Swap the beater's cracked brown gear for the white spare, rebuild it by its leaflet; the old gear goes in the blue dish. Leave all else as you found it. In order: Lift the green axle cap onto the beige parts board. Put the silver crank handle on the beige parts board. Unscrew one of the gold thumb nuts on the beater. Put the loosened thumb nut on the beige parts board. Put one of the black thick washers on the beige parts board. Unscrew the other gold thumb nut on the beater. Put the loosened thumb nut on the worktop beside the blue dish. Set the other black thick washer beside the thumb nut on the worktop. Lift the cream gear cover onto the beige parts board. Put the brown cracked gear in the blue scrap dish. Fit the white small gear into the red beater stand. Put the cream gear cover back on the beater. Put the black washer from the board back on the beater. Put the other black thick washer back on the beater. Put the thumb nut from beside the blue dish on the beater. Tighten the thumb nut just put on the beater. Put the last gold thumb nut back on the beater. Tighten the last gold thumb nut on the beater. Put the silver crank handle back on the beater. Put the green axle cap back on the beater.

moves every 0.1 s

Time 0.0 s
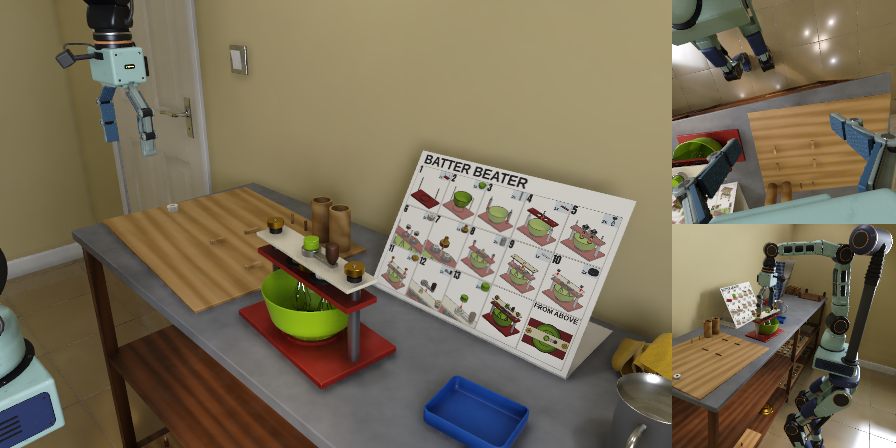C523 R408565493500600500428500569138e387489408

hold
hold
R500501500e500497500
Re500493501
Re500489501
Re501486501
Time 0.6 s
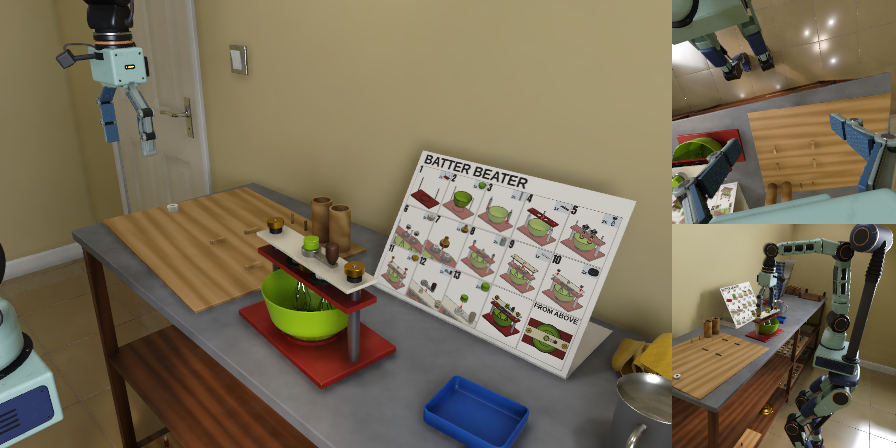C523 R408565493500600500428500569138e387487408

Re501484501
Re501482502
Re500481503
Re501480503
Re501480504
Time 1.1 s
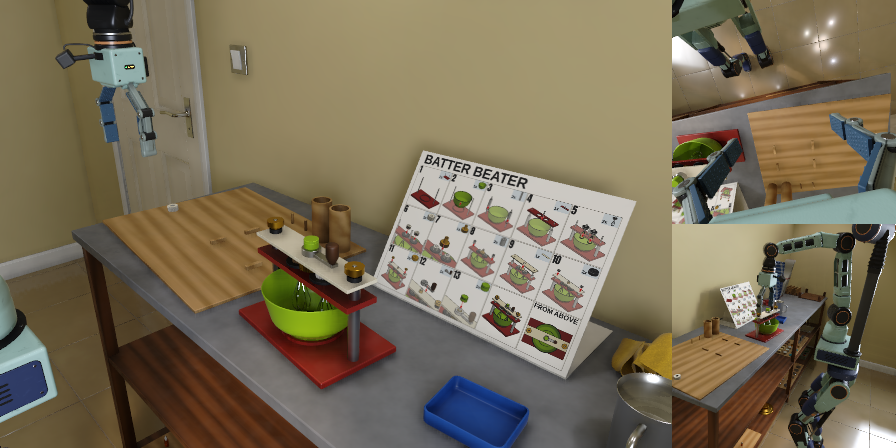C523 R408565493500600500428500569138e387477410

Re501480504
Re501481504
Re502483504
Re501485504
R500499500e501487503
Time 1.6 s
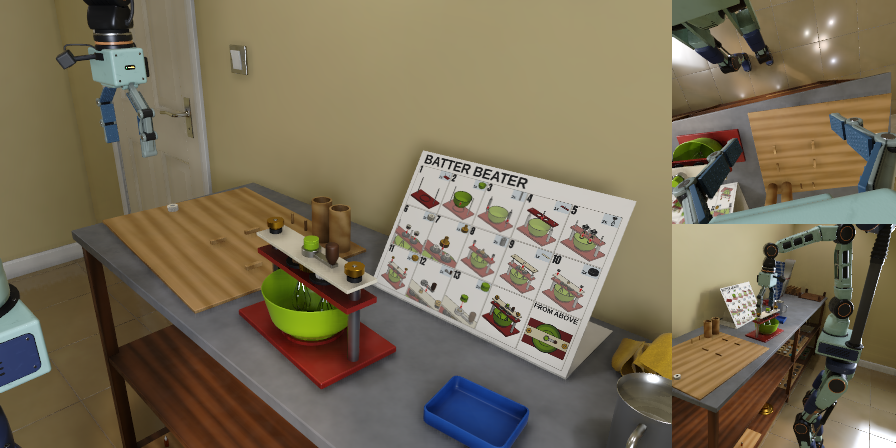C523 R408565493500600500428500569138e388467412

Re501490502
hold
Re500496501
hold
hold
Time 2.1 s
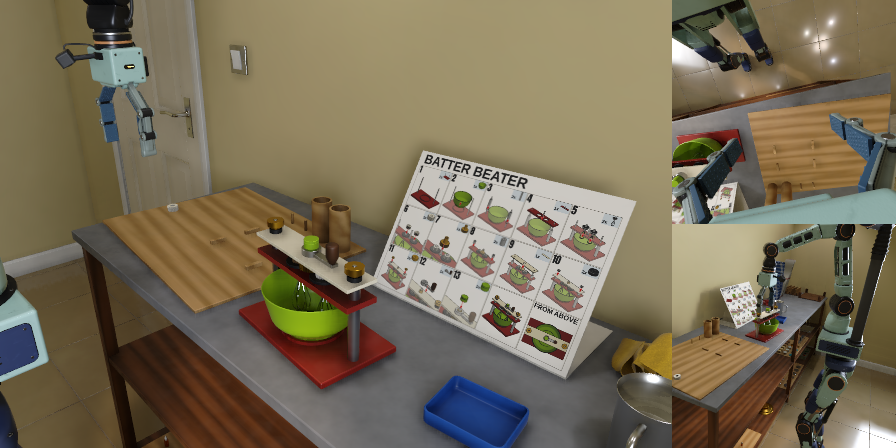C523 R408565493500600500427500569138e388464413

hold
hold
R511500492500505500460
R524502484500511500460
R536504475500517501460
R543505471500520500460
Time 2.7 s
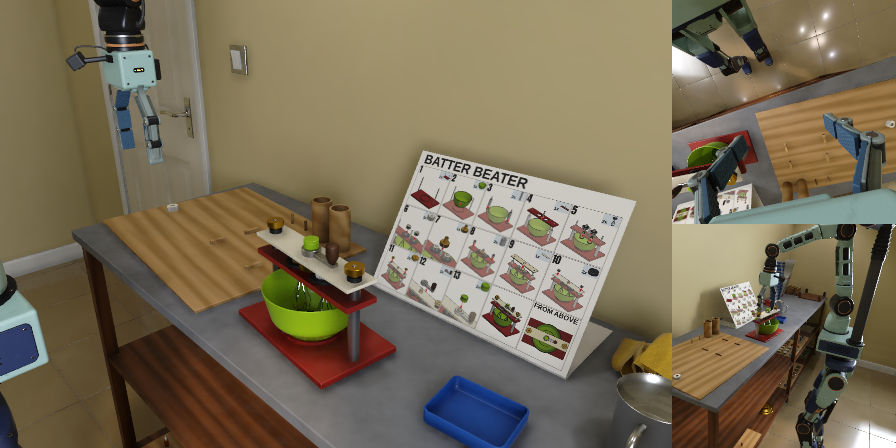C523 R417566487500600500438500579118e389463410

R546505468500521500470
R546504468500521500500
R547505468499522500500
R546505469499522499500
R546505469499521499500
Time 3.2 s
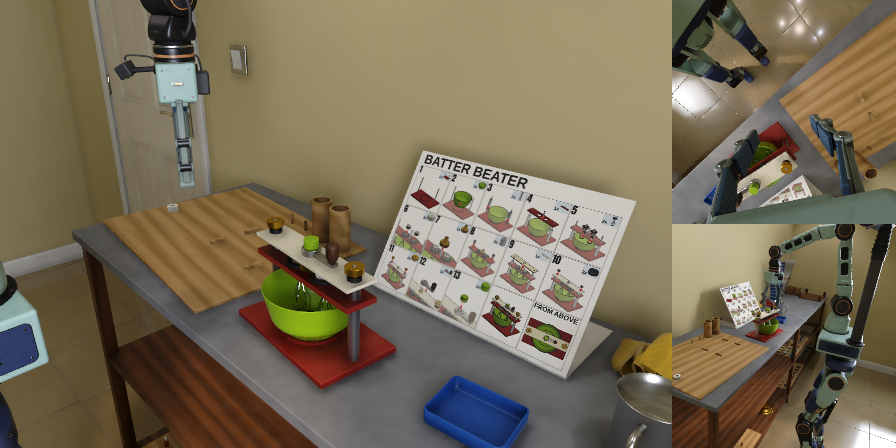C523 R442569470499600500475499597088e392463407

R547505468500522499500
R547505468500522499500
R547505468499522499500
R546505469499521500500
R547505469500521499500
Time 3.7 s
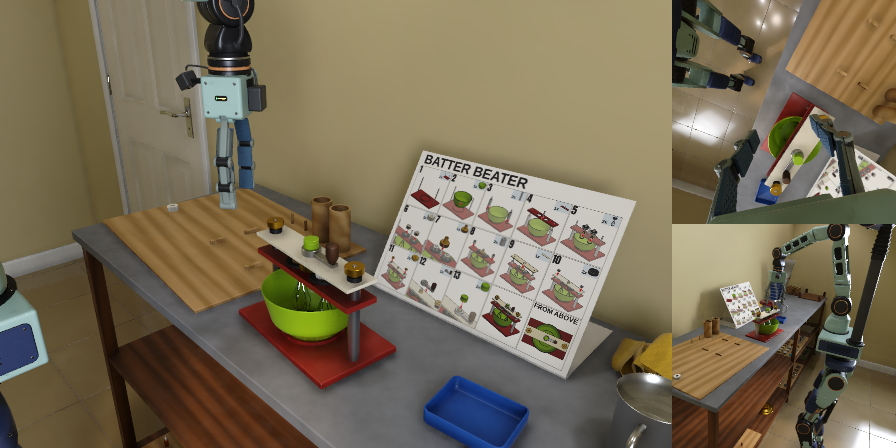C523 R468571453499600500516500599088e400465411

R546505469500521499500
R547505468500522499500
R547506468500522499500
R546506468499522499500
R546505469499521499500
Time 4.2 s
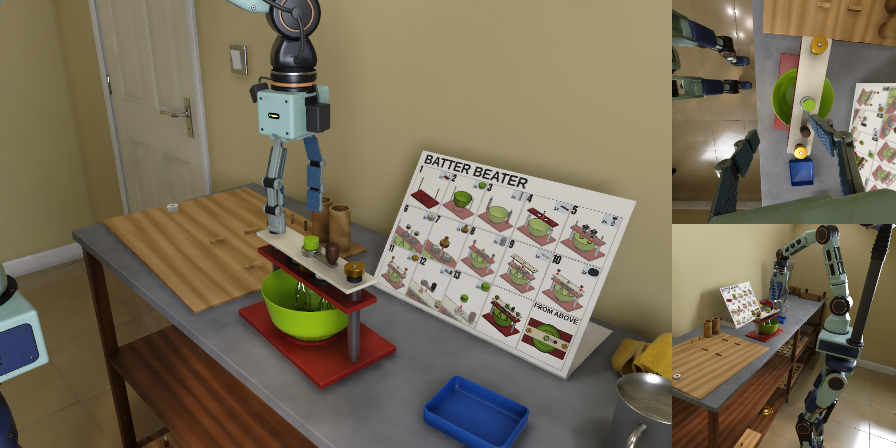C523 R493574436500600500554500584088e415471417

R545505470500521499500
R538505474500518499500
R528503480500513499500
R515501490500507499500
hold
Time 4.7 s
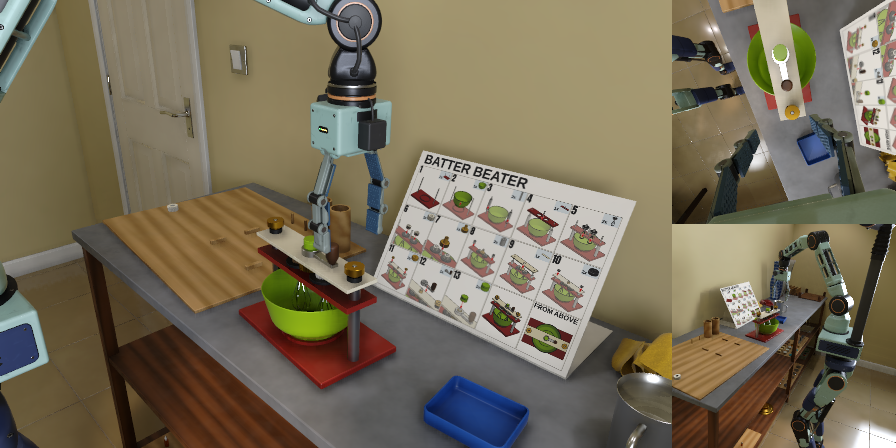C523 R511576424500600500575500566088e428478419

hold
hold
R500500500
B501504499
B503510498
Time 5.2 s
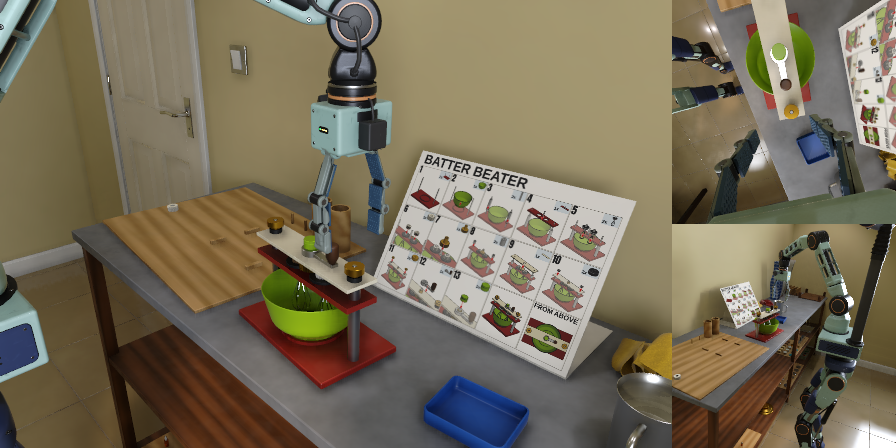C523 R511576424500600500576500566088e428478419

B506517497
B508522496
B510527495
B512531495
B512533495
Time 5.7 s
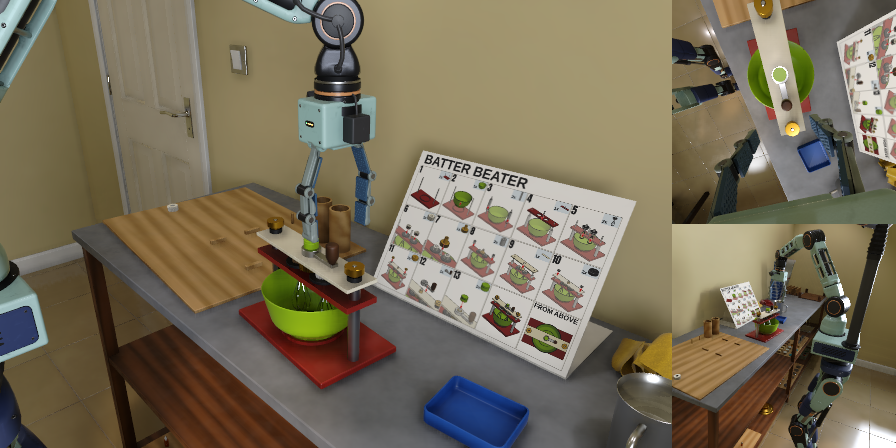C523 R506576432500600500576500565088e422478430

B512534494
B512533494
B511531494
B510528495
B508522496
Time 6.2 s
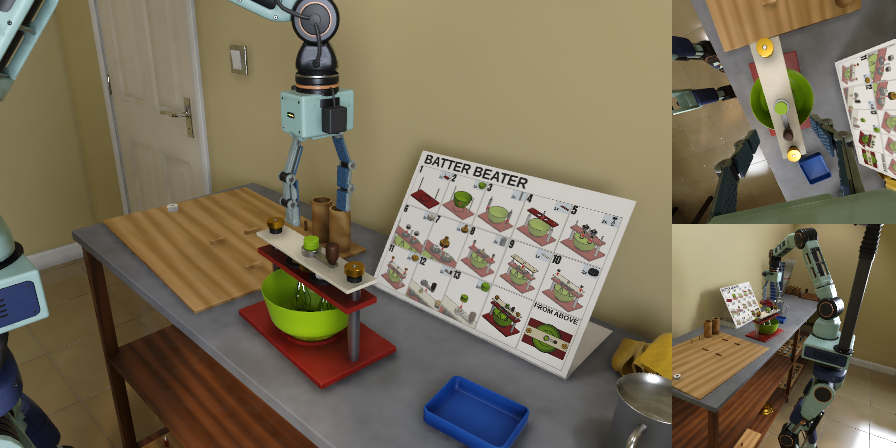C523 R498576448500600500578500563088e415478446

B506516497
B503509498
hold
hold
hold
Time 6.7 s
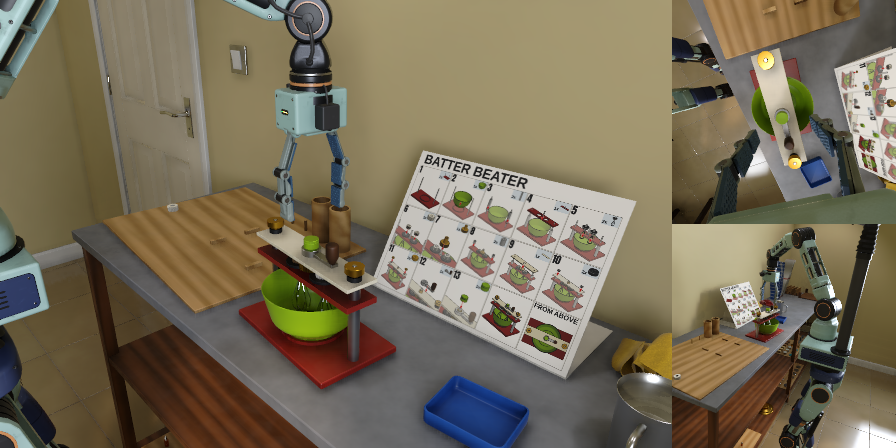C523 R496576451500600500578500562088e413478450

hold
hold
hold
R499509500500500500460
R498519500500500501460
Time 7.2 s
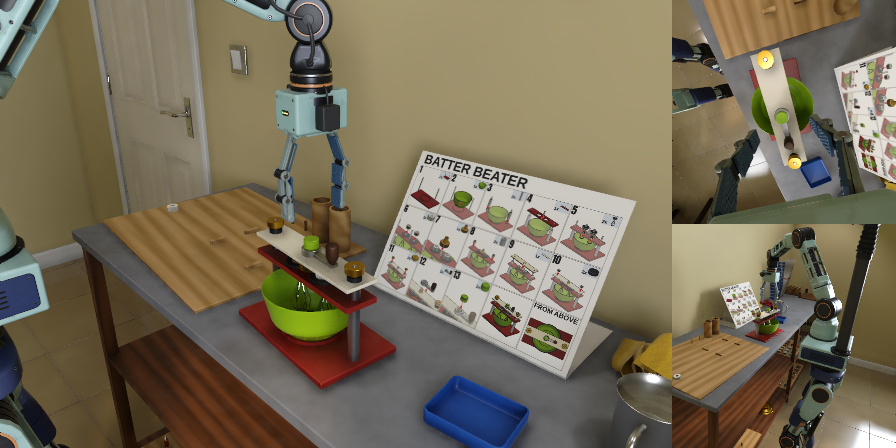C523 R496576451501600500578500562087e413478450

R498526500500500501460
R499526501500500500470
R498521501
R498515501
R499508500
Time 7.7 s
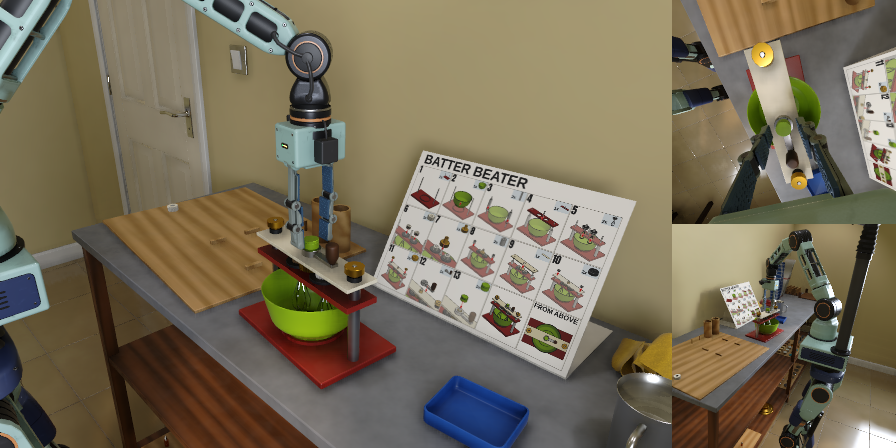C523 R495589452500600500578500562044e417481452

hold
hold
R500500500500501500460
R500500500500501500460
R500500500500500500460
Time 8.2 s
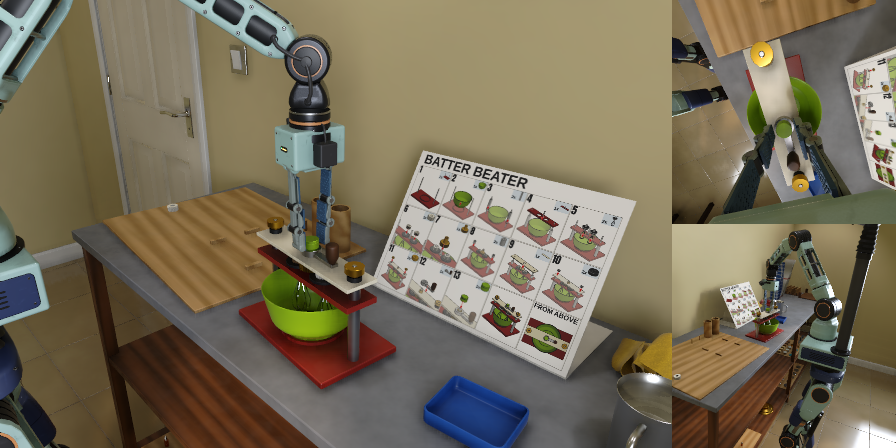C523 R495590452500600500579500562029e417481452

R500500500500500500465
hold
hold
hold
hold
R500495500
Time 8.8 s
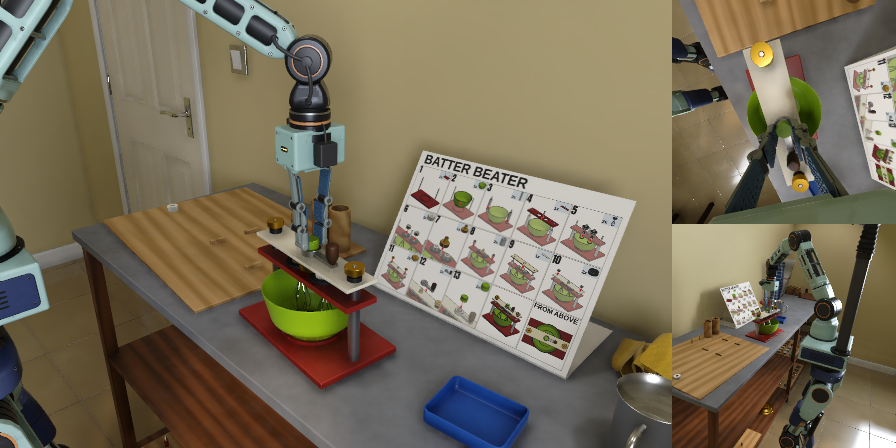C523 R495590452500600500579500562024e417481452

R500490500
R500485500
R500487500
R501493500
R500498500
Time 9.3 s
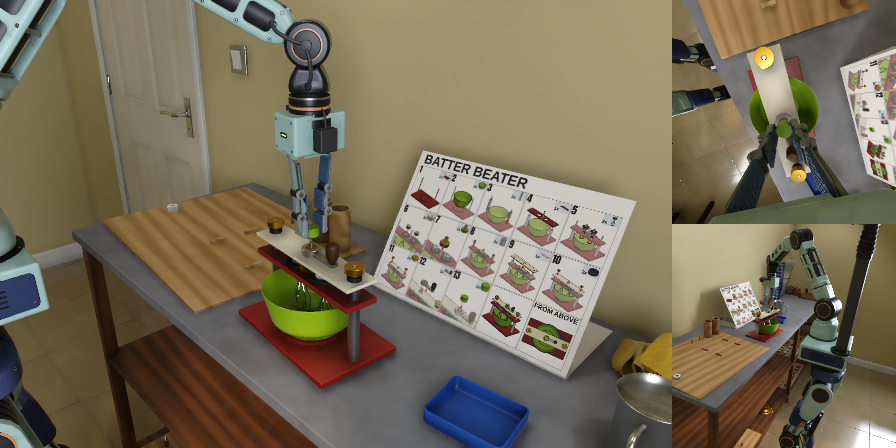C523 R495585452500600500579500562024e415479451

hold
hold
R497488502
R491479506
R476481516
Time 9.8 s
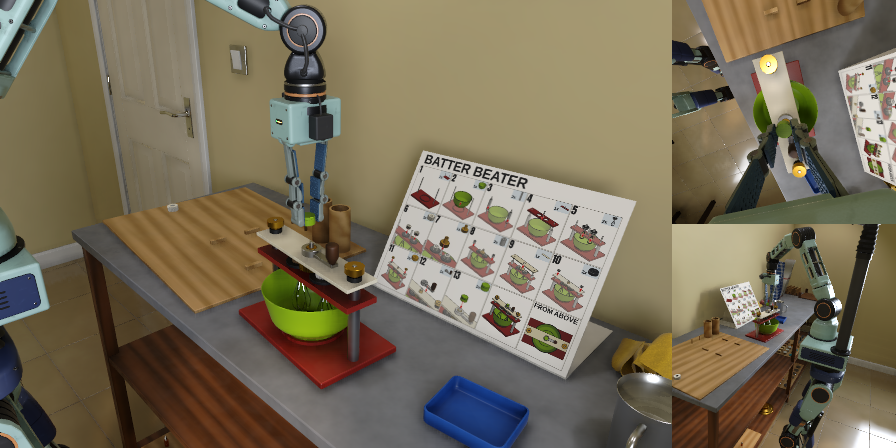C523 R492579453500600500579500561024e412477450

R462491525500499500500
R456496529
R455498530
R455500530
R455501530
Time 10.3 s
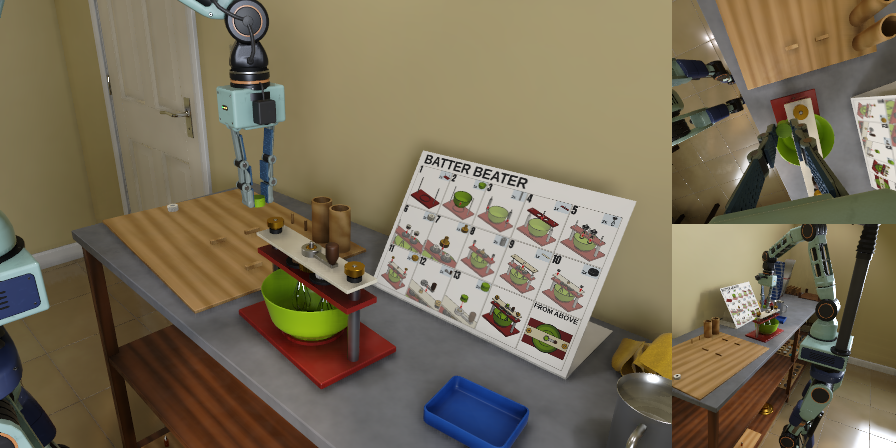C523 R471578467501600500578499562024e394469448

R457505529
R459512527
R465526523
R470537520
R473543519
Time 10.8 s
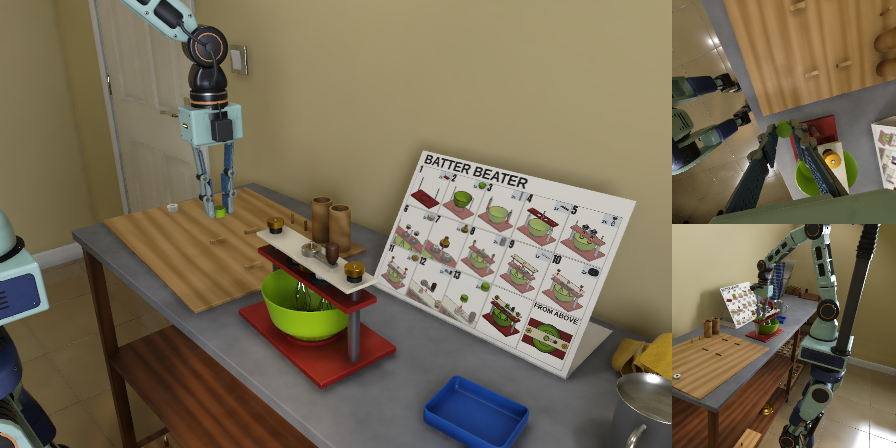C523 R449590482500600500578500562024e387467449

R473543518
R472543518500500500500
R473541517
R472542518
R474541518
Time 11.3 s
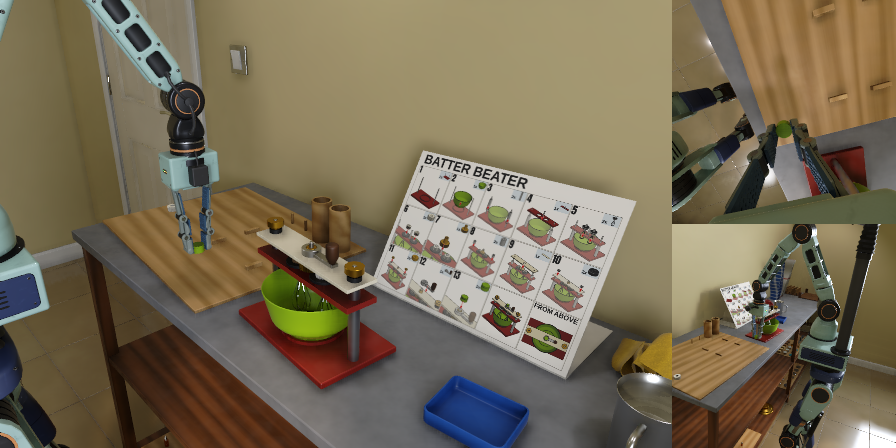C523 R435611491500600499578501562024e390472462

R476541516
R480537513
R487529508
R495519503
R499513500
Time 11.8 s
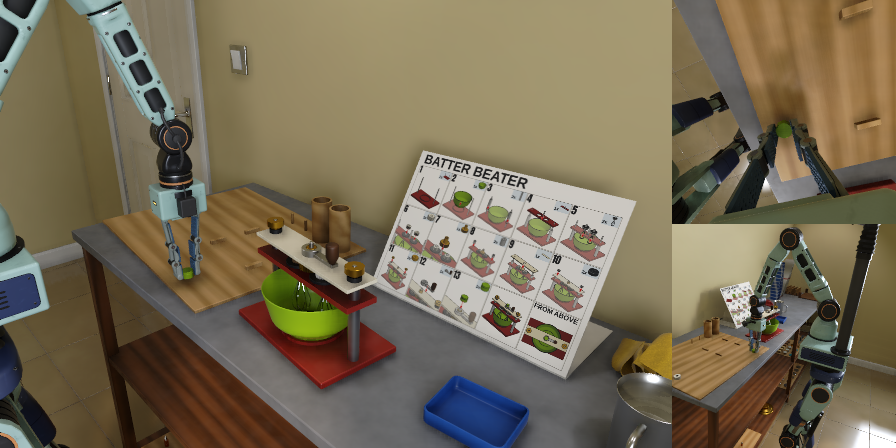C523 R426630496500600500578500562024e395480474

R501511500
R500506501
R500502500
hold
hold
R500502500500500500520
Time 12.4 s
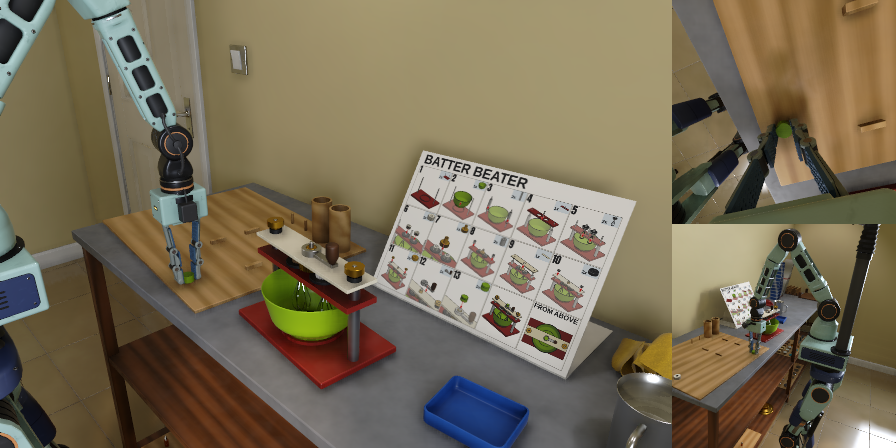C523 R427632496500600500578500562024e397482475

hold
hold
hold
hold
hold
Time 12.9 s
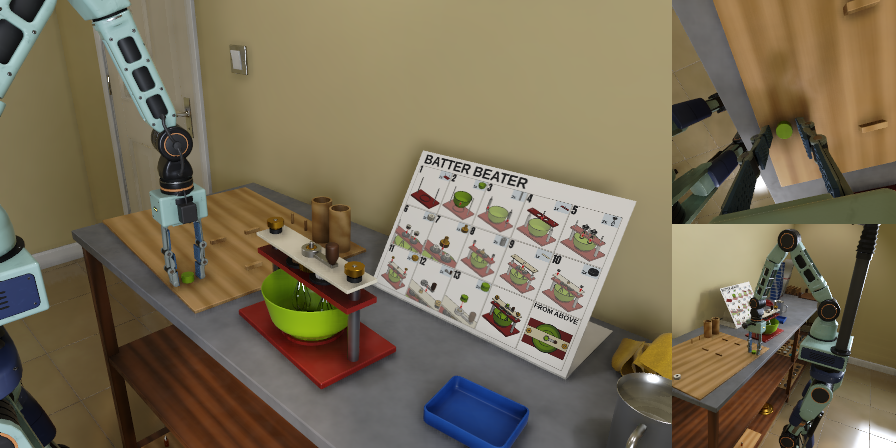C523 R427632496500600500578500562044e397482476

R501493500
R502481499
R507469495500500500506
R516462489
R523458484
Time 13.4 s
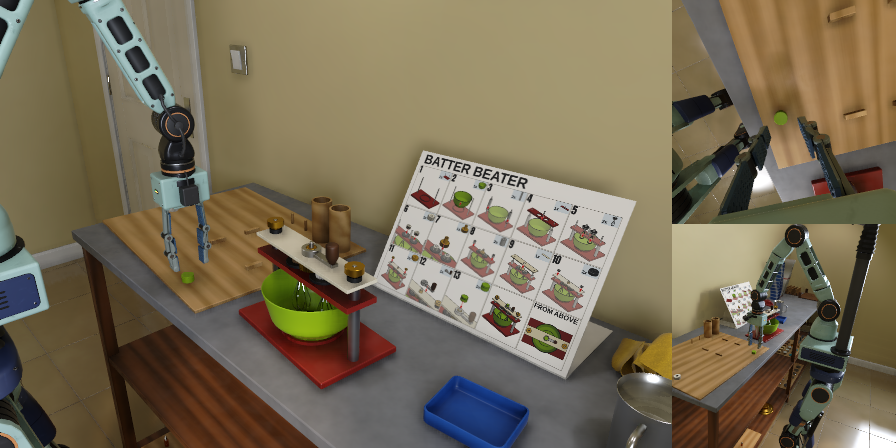C523 R429623495500600500578500562050e392475468

R527457482
R527456483
R526457483
R527457482
R527457482
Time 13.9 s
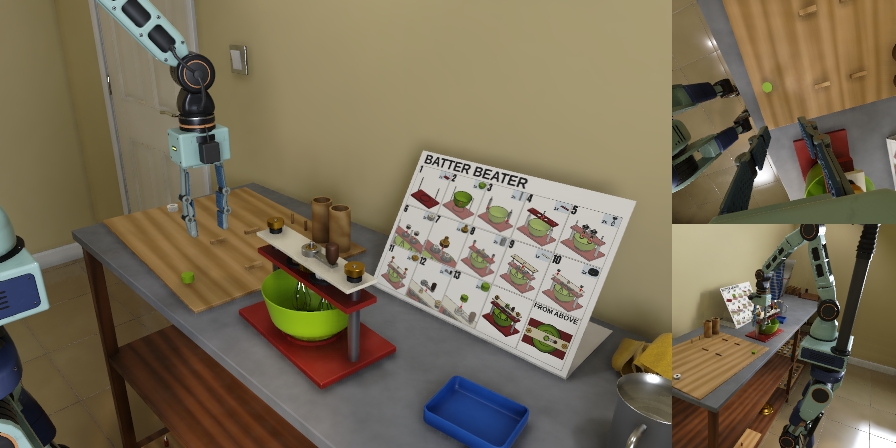C523 R443599486500600501578500562050e387468453

R529458481
R532462480
R536471477
R540482473
R544491471
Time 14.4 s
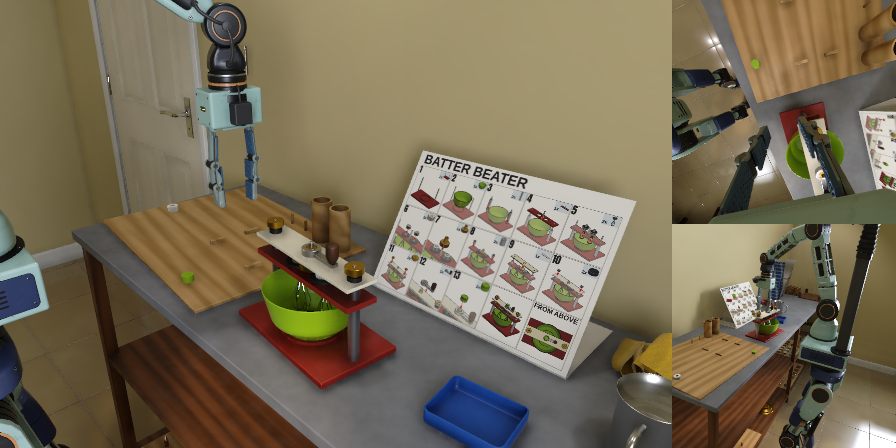C523 R462579473500600500578500562050e389467448

R545497471
R545500470
R545501469
R543503471
R540507474
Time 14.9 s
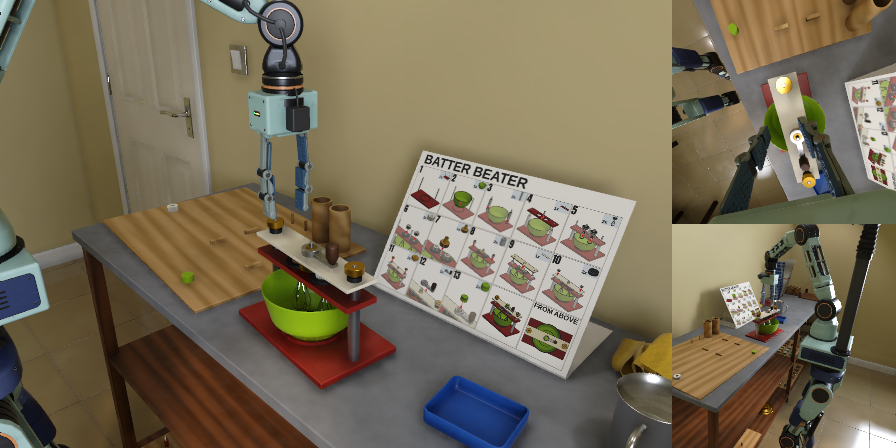C523 R484578458499600500578501562050e406474451

R531512480
R517517489
R505514497
R500506500
hold
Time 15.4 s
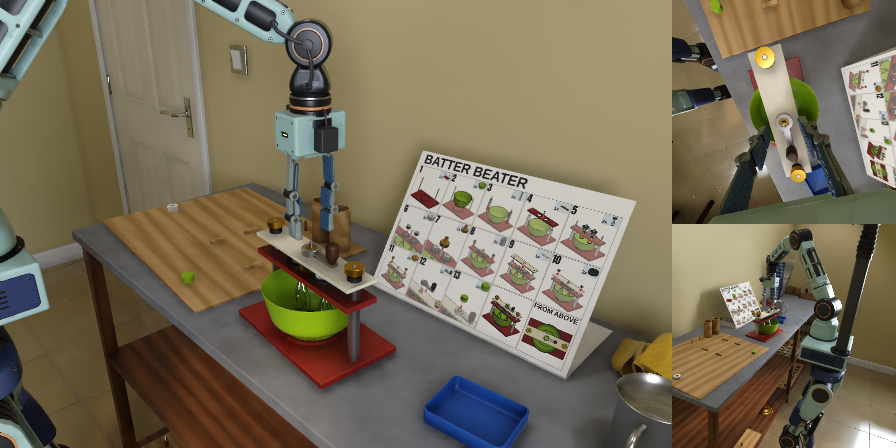C523 R495585452499600500578501562050e415480451

hold
hold
R500510500
R500519500
R500521500
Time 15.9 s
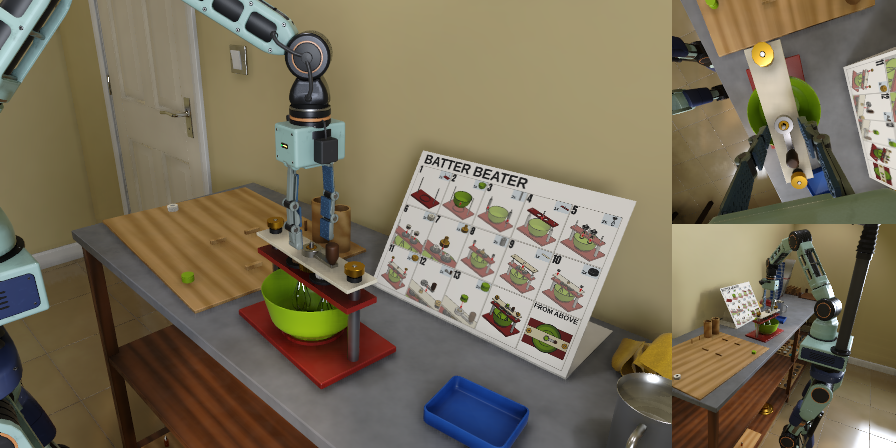C523 R495590451500600500578500562050e416481452

R500517500
R500509500
hold
hold
R499500500501500500460
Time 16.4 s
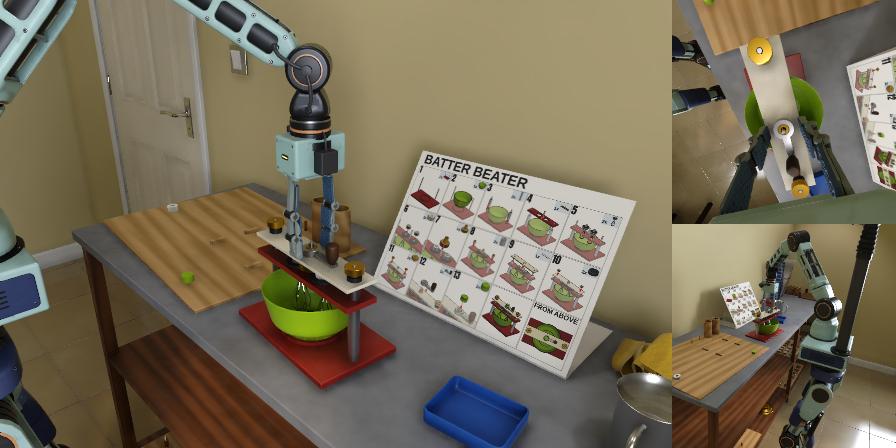C523 R495593451500600500578500562050e418482453

R500501500500500500460
R500500500500500500460
R500500501500500500460
R500500500500500500468
hold
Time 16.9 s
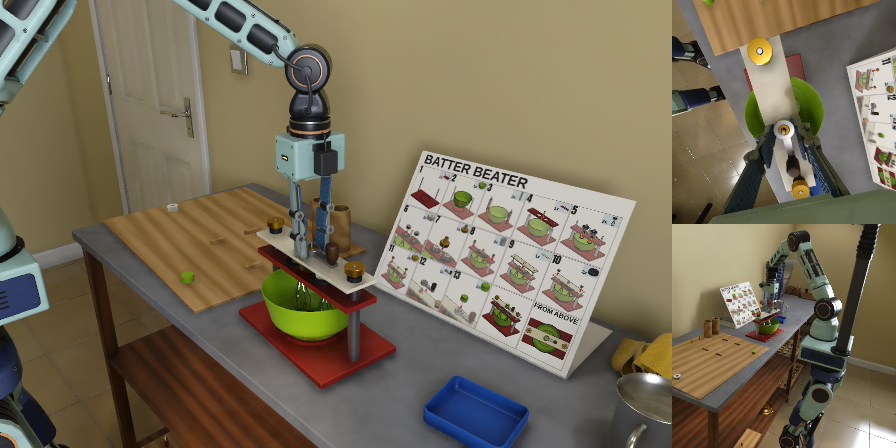C523 R495593452500600500578500562032e418482453

hold
hold
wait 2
R500491500
R500482500
R500478500
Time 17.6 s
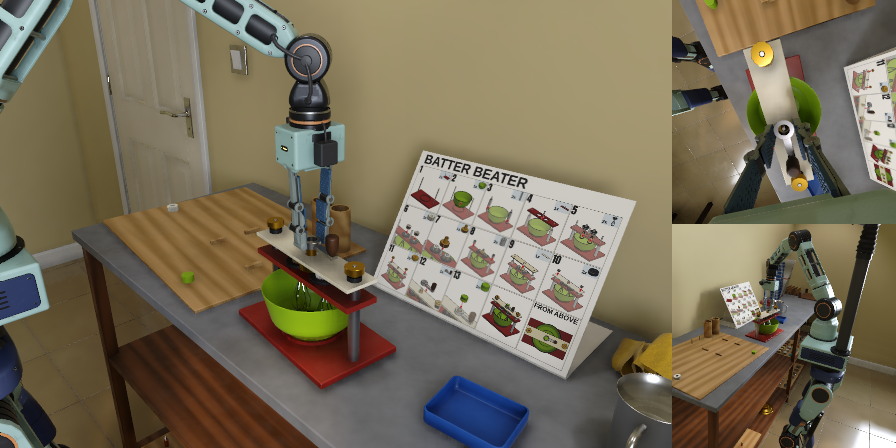C523 R495588451500600500578500562032e416481452

R500479500
R500487500
hold
hold
hold
hold
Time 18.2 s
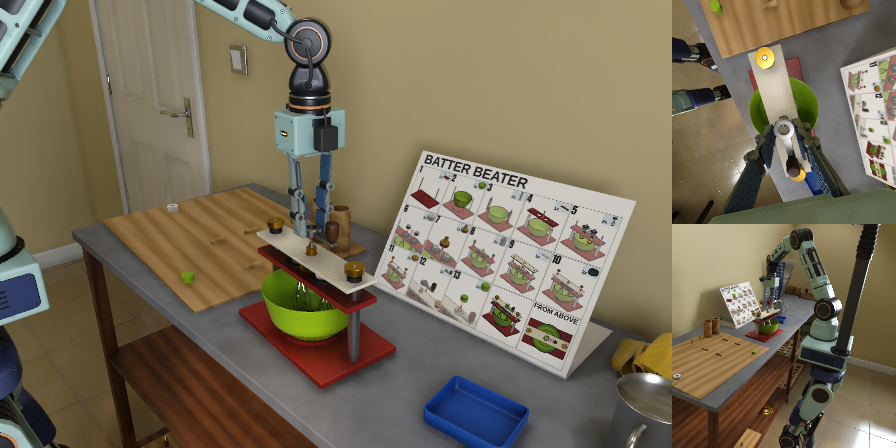C523 R495584452500600500578500562032e415479451

R494493506
R487488514
R477490524
R469497533
R464500538
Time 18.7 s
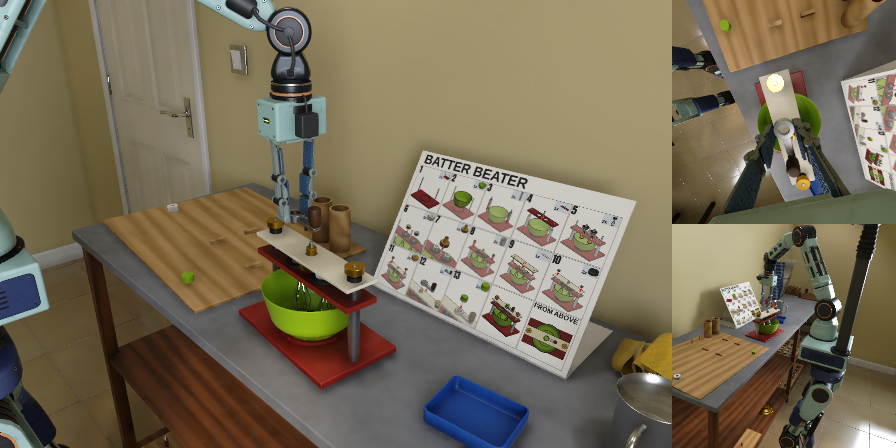C523 R488581459500600500578500562032e406475452

R464500538
R464499539
R464499538
R463500538
R464501538
